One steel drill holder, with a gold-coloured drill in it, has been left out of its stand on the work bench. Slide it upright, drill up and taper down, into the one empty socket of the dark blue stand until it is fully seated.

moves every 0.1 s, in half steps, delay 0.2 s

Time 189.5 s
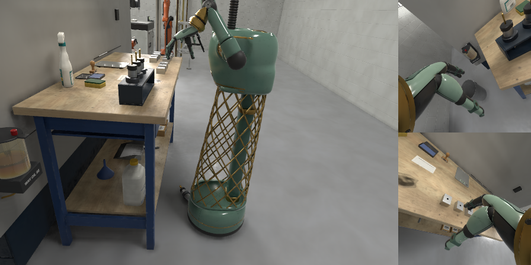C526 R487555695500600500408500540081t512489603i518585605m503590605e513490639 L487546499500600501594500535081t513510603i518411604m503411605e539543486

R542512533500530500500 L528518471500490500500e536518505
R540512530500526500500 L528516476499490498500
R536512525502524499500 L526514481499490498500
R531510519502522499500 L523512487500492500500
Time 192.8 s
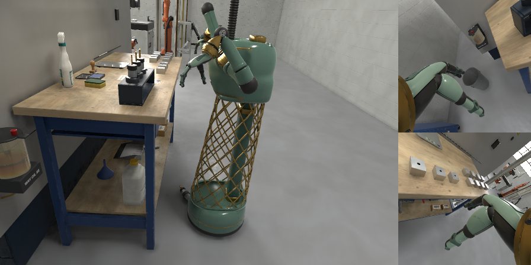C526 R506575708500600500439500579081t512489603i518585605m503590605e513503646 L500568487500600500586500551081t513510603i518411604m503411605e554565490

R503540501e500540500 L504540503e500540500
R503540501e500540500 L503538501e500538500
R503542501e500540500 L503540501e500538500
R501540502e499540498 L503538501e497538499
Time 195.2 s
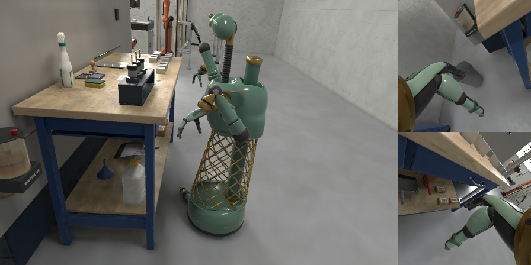C526 R506629708500600500439500579081t512489603i518585605m503590605e513556647 L500622487500600500586500551081t513510603i518411604m503411605e554619490

R503540501e499540498 L501538502e499538498
R501542502e500542500 L503542501e500540500
R501544502e500542500 L503544501e500542500
R503544501e500542500 L501542502e500542500
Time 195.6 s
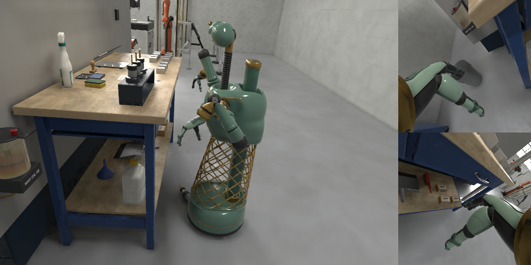C526 R506638708500600500439500579081t512489603i518585605m503590605e513565647 L500631487500600500586500551081t513510603i518411604m503411605e554628490

R503542501e498542501 L501540502e497540499
R501540502e499540498 L503538501e497538499
R501542502e499540498 L502540499e500540500
R503542501e499542498 L501540502e499540498
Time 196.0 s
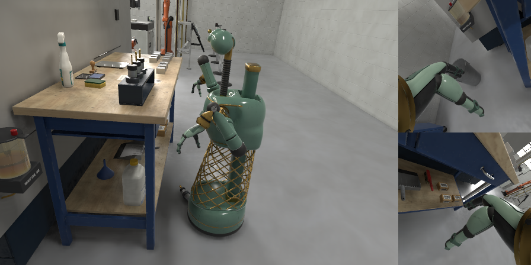C526 R506647708500600500439500579081t512489603i518585605m503590605e513574647 L500640487500600500586500551081t513510603i518411604m503411605e554638490

R503540501e498542496 L501538502e497540499
R501536502e497542495 L503534501e495538498
R501530502e497540495 L503530501e494534496
R503524501e498530496 L501524502e495524498
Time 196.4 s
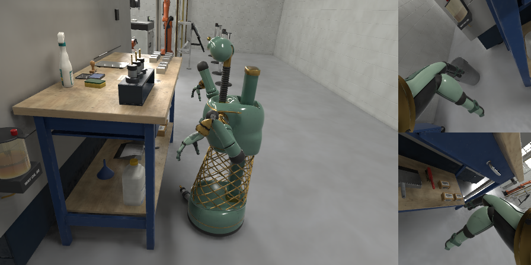C526 R506656708500600500439500579081t512489603i518585605m503590605e513584647 L500649487500600500586500551081t513510603i518411604m503411605e554646490

R502518499e499518498 L501516502e497516499
R500512500e500508500 L503510501
R501506502
hold
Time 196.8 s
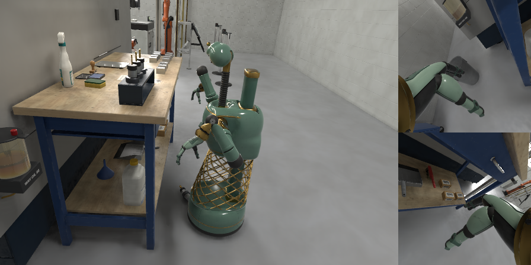C526 R506661708500600501439500579081t512489603i518585605m503590605e512590646 L500654487500600500586500551081t513510603i518411604m503411605e553652489

hold
hold
R501504502 L501504502
R501510502e500510500 L501510502e500508500
R503518501e499518498 L501516502e497516499
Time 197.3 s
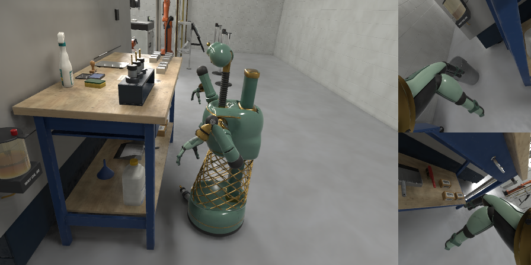C526 R506661708500600500439500579081t512489603i518585605m503590605e512590646 L500654487500600500586500551081t513510603i518411604m503411605e553653489

R503526501e499526498 L502524499e497524499
R500532500e499534498 L502532499e500532500
R500540500e499540498 L501540502e500538500
R501548502e501542502 L501546502e501544502
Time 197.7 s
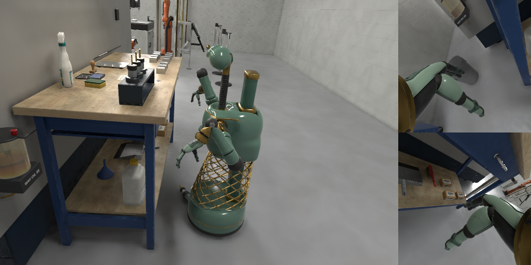C526 R506665708500600500439500579081t512489603i518585605m503590605e512594646 L500659487500600500586500551081t513510603i518411604m503411605e553656489

R503554501e501542506 L503552501e505548502
R503550501e500542504 L503548501e505546502
R501546502e501540502 L501544502e503542501
R501544502e501540502 L501542502e500540500
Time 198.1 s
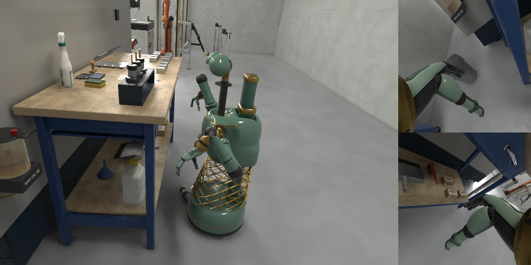C526 R506676708500600500439500579081t512489603i518585605m503590605e513603647 L500669487500600500586500551081t513510603i518411604m503411605e554666490

R503540501e499540498 L500538500e497538499
R502540499e499540498 L502538499e497538499
R500542500e500540500 L503540501e500540500
R501540502e500540500 L501540502e500540500
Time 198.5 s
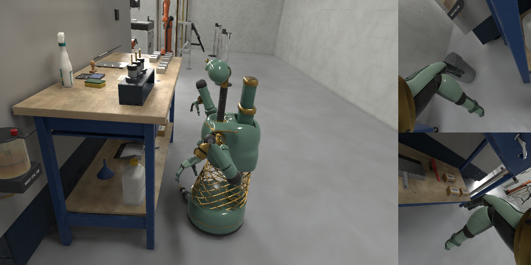C526 R506685708500600500439500579081t512489603i518585605m503590605e513612647 L500678487500600500586500551081t513510603i518411604m503411605e554675490

R501538502e499540498 L501538502e497538499
R500542500e500540500 L501540502e500540500
R502542499e500540500 L500540500e500540500
R503540501e500540500 L502538499e499538498
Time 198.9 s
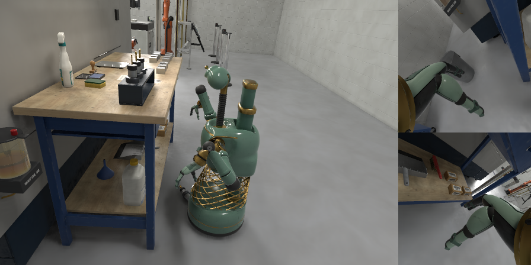C526 R506694708500600501439500579081t512489603i518585605m503590605e513621647 L500687487500600500586500551081t513510603i518411604m503411605e554684490

R501542502e500542500 L503540501e500540500
R501542502e499542498 L501540502e499540498
R501542502e499542498 L501542502e497542499
R500544500e498542501 L501544502e500542500
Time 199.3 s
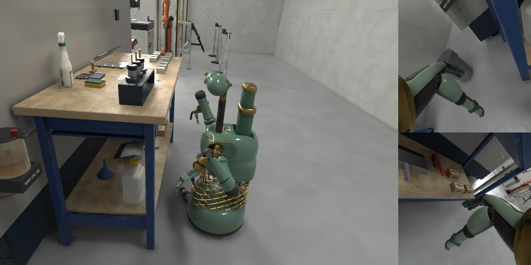C526 R506703708500600500439500579081t512489603i518585605m503590605e513630647 L500696487500600500586500551081t513510603i518411604m503411605e555693490

R502542499e499540498 L502540499e500540500
R503540501e500540500 L502538499e499538498
R501540502e500540500 L501540502e499540498
R501542502e500540500 L501540502e499540498
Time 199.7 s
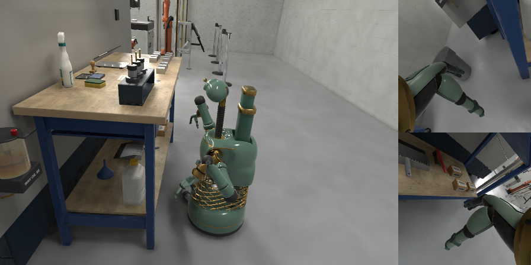C526 R506712708500600500439500579081t512489603i518585605m503590605e513639647 L500705487500600500586500551081t513510603i518411604m503411605e554702490

R500542500e500542500 L500540500e500540500
R500542500e500542500 L500542500e500540500
R502542499e497542499 L503540501e499540498
R503544501e498542501 L503540501e500542500
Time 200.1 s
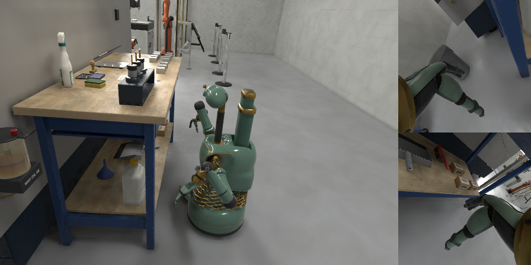C526 R506721708500600500439500579081t512489603i518585605m503590605e513648647 L500714487500600500586500551081t513510603i518411604m503411605e554711490

R501542502e500542500 L501540502e500540500
R501540502e499542498 L500540500e497540499
R500534500e498542496 L500534500e494538496
R500528500e499538494 L501526502e492530497
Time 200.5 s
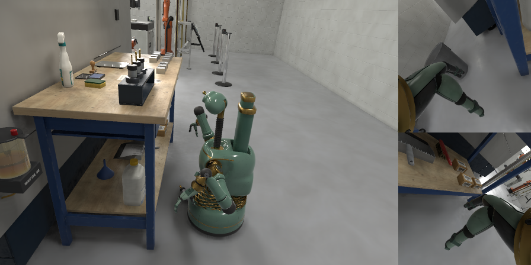C526 R506730708500600500439500579081t512489603i518585605m503590605e513658647 L500724487500600500586500551081t513510603i518411604m503411605e555721490

R501520502e498526496 L501518502e496520497
R501512502e500512500 L502512499e500510500
hold
R502502499
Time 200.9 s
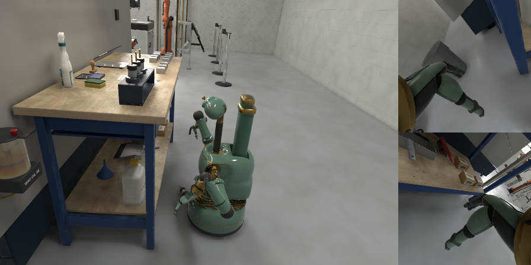C526 R506736708500600500439500579081t512489603i518585605m503590605e512665646 L500729487500600500586500551081t513510603i518411604m503411605e553727489

L501500502
hold
hold
R500504500
R498512501497504499500
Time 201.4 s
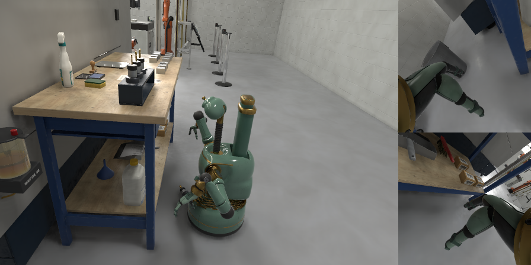C526 R507736708500600500439500579081t512489603i518585605m503590605e513666646 L500729487500600500586500551081t513510603i518411604m503411605e553728489

R494526501492512497500e489506510
R488542499488522497500e487510515
R485560496485532496500e482514522
R485576492482540495500e477520526
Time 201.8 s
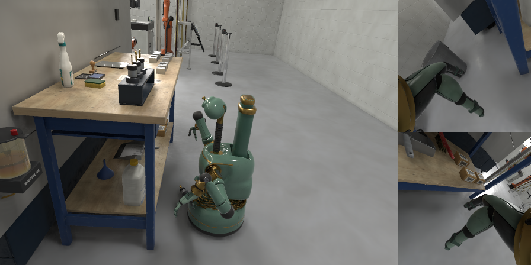C526 R505740708501600496444504583081t512489603i518585605m503590605e511666647 L500729487500600500586500551081t513510603i518411604m503411605e554728489

R485590483480548494500e473526532
R487598473481556491500e471532533
R492602464484562490500e472536535
R498602454490566489500e475540536
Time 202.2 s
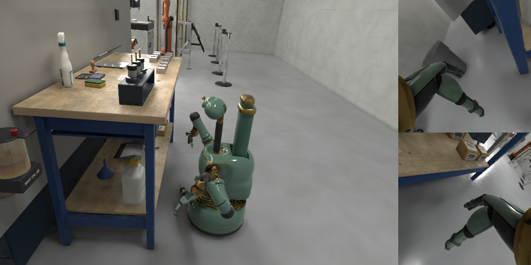C526 R502757704502598482475518595081t512489603i518585605m503590605e506671653 L500729487500600500586500551081t513510603i518411604m503411605e554728489

R505596445495568489500e477544535
R513584439499568489500e479544534
R519572433504566489500e483544534
R519556433510564489500e488544535
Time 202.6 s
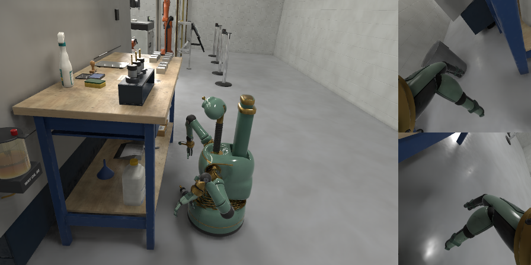C526 R502779693499597475526525593081t512489603i518585605m503590605e500680660 L500729487500600500586500551081t513510603i518411604m503411605e554728489

R521540437515558489500e493542532
R522526443516552492500e496538529
R519514451517546494500e499534525
R514506460515538495500e501528522
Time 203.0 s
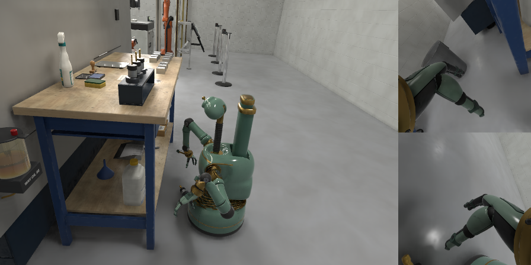C526 R506790679498599485567513573081t512489603i518585605m503590605e497689667 L500729487500600500586500551081t513510603i518411604m503411605e554728489

R511500468514530496500e504524518
R509498478511520495500e502518514
R505498487507512497500e502512508
R502500495502506499500
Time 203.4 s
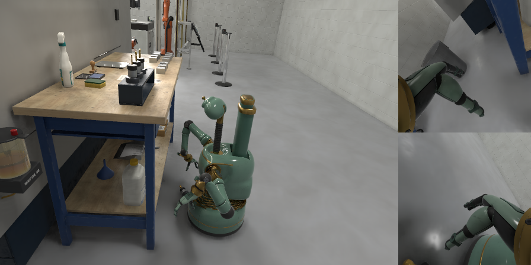C526 R509791671499600498584502554081t512489603i518585605m503590605e497695672 L500729487500600500586500551081t513510603i518411604m503411605e554728489

hold
hold
hold
hold
R499502498
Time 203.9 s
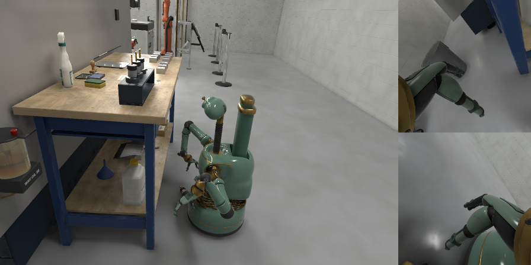C526 R510790670500600500586500550081t512489603i518585605m503590605e497697673 L500729487500600500586500551081t513510603i518411604m503411605e553728489

hold
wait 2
R498504496
R496508491
R494512483
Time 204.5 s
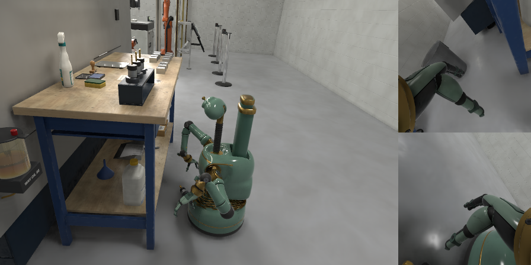C526 R510791670500600500586500550081t512489603i518585605m503590605e497697673 L500729487500600500586500551081t513510603i518411604m503411605e553728489

R491518476
R486526469
R484532466
R484534461
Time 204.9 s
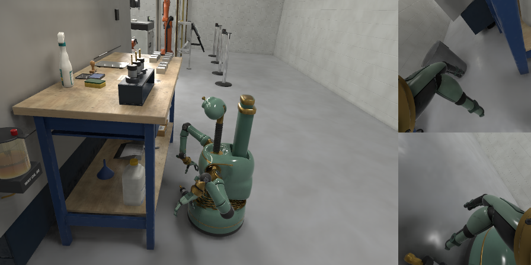C526 R508794665500600500586500551081t512489603i518585605m503590605e494700670 L500729487500600500586500551081t513510603i518411604m503411605e553728489

R484536457
R481538456
R480536458
R479534461
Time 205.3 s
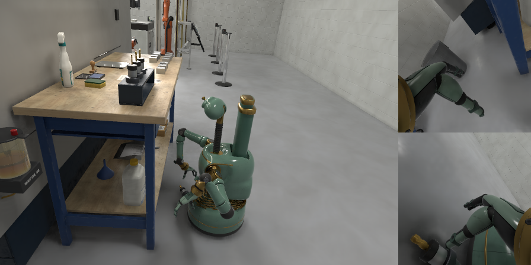C526 R504802656501600500586499550081t512489603i518585605m503590605e487708663 L500729487500600500586500551081t513510603i518411604m503411605e553728489

R479534461
R483534464
R486530469
R488526479
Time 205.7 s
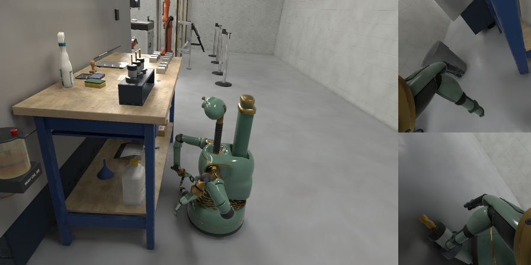C526 R499809647501600500586499550081t512489603i518585605m503590605e483716656 L500729487500600500586500551081t513510603i518411604m503411605e553728489

R490522487
R491514495
R495508498
R498504501
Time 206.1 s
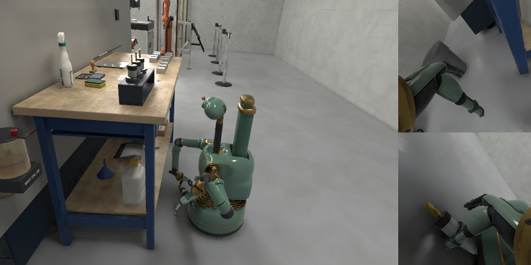C526 R497815643501600500586500550081t512489603i518585605m503590605e482723651 L500729487500600500586500551081t513510603i518411604m503411605e553728489

hold
hold
R500502500
hold
Rt500504502i500498500m500496500
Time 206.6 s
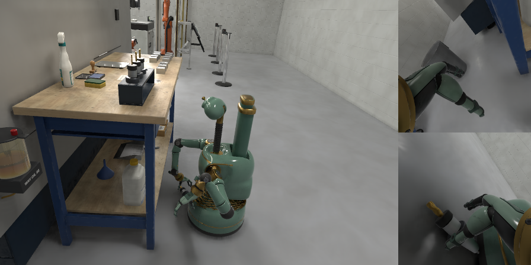C526 R496815643500600500586500550081t512489603i518585605m503590605e482724651 L500729487500600500586500551081t513510603i518411604m503411605e553728489

R500506500t500505502i500497500m500495500
R500512500i500498500
R501518502t500505501i500501499m500495500
R503524501501502502500t500505500i500503498m500495500
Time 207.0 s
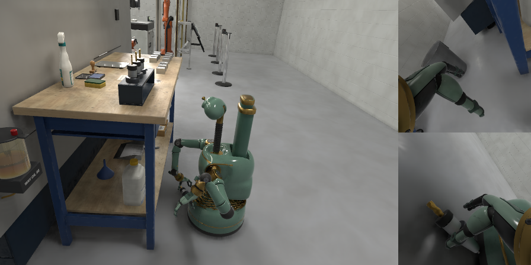C526 R496816643500600500586500550080t512491604i518582607m503587605e482724651 L500729487500600500586500551081t513510603i518411604m503411605e553728489

R502530499i500503498
R502534499t500503501i500505499m500499500
R502536499t500514501i500497500m500496500
R503536501t500500499i500503499m500500499
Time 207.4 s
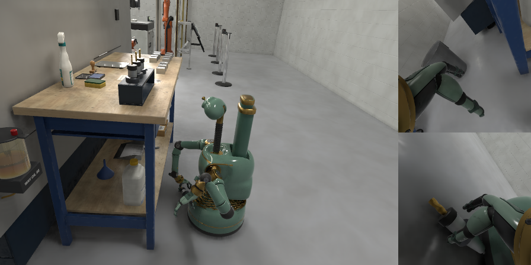C526 R496821643500600500587500550070t513498605i518579607m504581605e483729650 L500729487500600500586500551081t513510603i518411604m503411605e553728489

R501532502t500498499i500502499m500501500
R501528502500502500500t500497499i500503499m500501500
R501520502t500496500i500500499m500501501
R501514502t500498500
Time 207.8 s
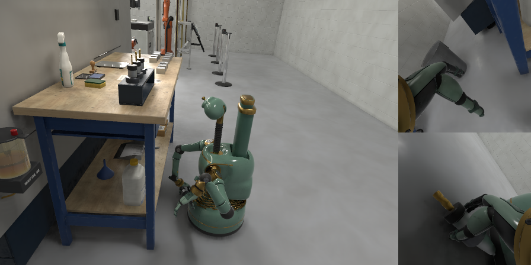C526 R497829643500600500587500550066t513502605i518581606m504580605e484736648 L500729487500600500586500551081t513510603i518411604m503411605e553728489

hold
hold
hold
R499500498t500503500i500496500m500496500
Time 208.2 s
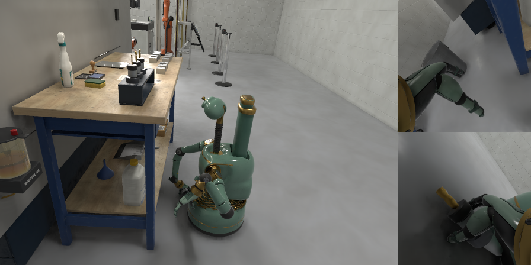C526 R497832644500600500587500549070t512498605i518581606m504581606e485739647 L500729487500600500586500551081t513510603i518411604m503411605e553728489

R496500497
R496500497t500503500i500496500
Rt500503500i500496500m500496500
Rt500503500i500496500m500496500
Rt500503500i500496500m500495500
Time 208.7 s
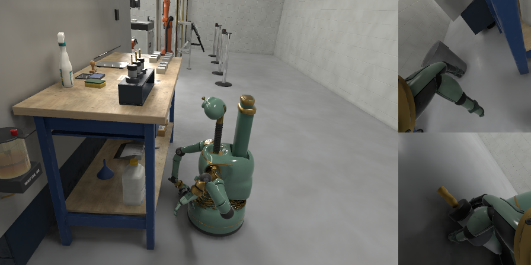C526 R496832643500600500587500549063t513501605i518577605m504578606e485739647 L500729487500600500586500551081t513510603i518411604m503411605e553728489

Rt500503500i500496500m500495500
Rt500503500i500496500m500495500
Rt500503500i500495500m500495500
Rt500503500i500495500m500494500
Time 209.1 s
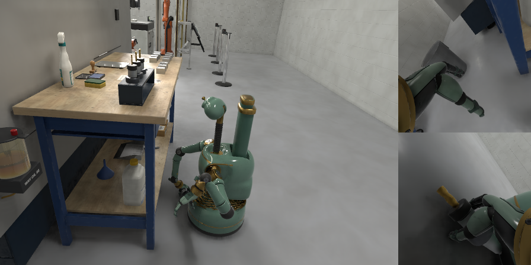C526 R496832643500600500587500549056t513504605i517572605m504573606e485739647 L500729487500600500586500551081t513510603i518411604m503411605e553728489

Rt500503500i500495500m500494500
Rt500503500i500495500m500494500
Rt500503500i500495500m500494500
Rt500503500i500495500m500494500
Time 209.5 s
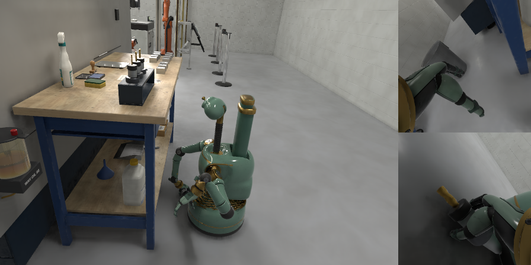C526 R496832643500600500587500549046t513507605i517567605m504566606e485739647 L500729487500600500586500551081t513510603i518411604m503411605e553728489

Rt500504500i500495500m500494500
Rt500505500i500495500m500494500
Rt500505500i500495500m500493500
Rt500505500i500494500m500494500
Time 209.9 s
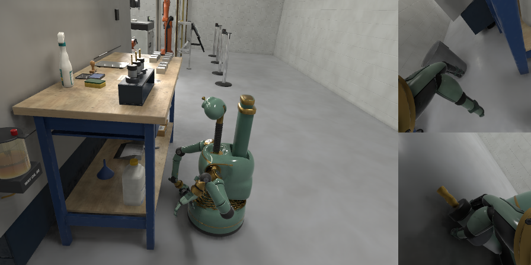C526 R496832643500600500587500549036t513511605i517561605m504559606e485739647 L500729487500600500586500551081t513510603i518411604m503411605e553728489

Rt500506500i500494500m500493499
Rt500506500i501500500m500493499
Rt500506499i500501499m500498499
Rt500507500
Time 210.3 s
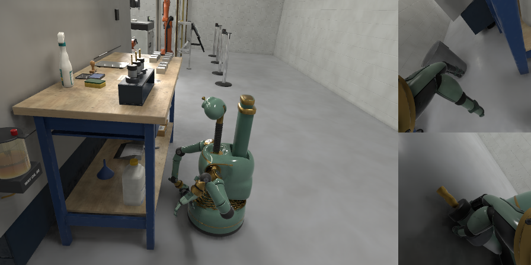C526 R496832643500600500587500549025t513516605i517556606m504552606e485739647 L500729487500600500586500551081t513510603i518411604m503411605e553728489

Rt500508498i500492498m500496498
Rt502518495i499484496m500490496
R499498503501500502500t503529488i499477492m500486493
R498498505504500503500t503529487i499479492m501486493
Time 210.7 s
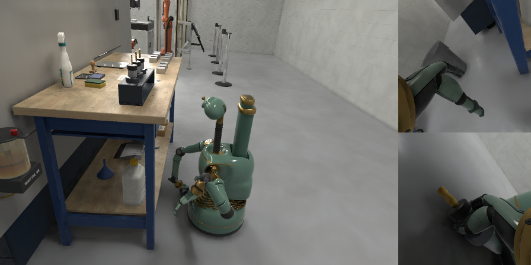C526 R496832643500600500587500549019t513522605i518556605m504551606e485739647 L500729487500600500586500551081t513510603i518411604m503411605e553728489

R495496509505500502500m501488494
R495494509506500504500
R494494510509500505500t504526489
R494492511510500506500
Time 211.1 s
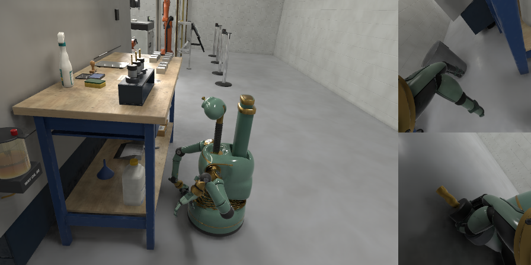C526 R496832644499600503587500549010t512526603i520550604m505547604e485739647 L500729487500600500586500551081t513510603i518411604m503411605e553728489

R496492515510500506500
R494492516511498506500
R494488516512498507500
R494486516513498509500
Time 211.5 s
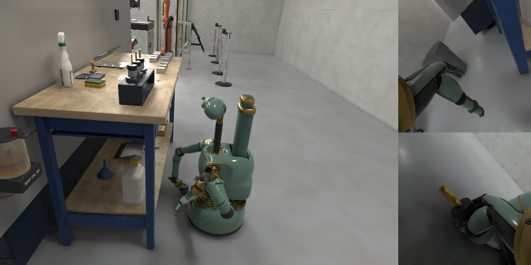C526 R495831647494599510587500549006t511528602i521548603m504545604e485738645 L500729487500600500586500551081t513510603i518411604m503411605e553728489

R495486518515498508500t506524490
R493484519515496508500
R493480519515494508500
R494478520516492510500
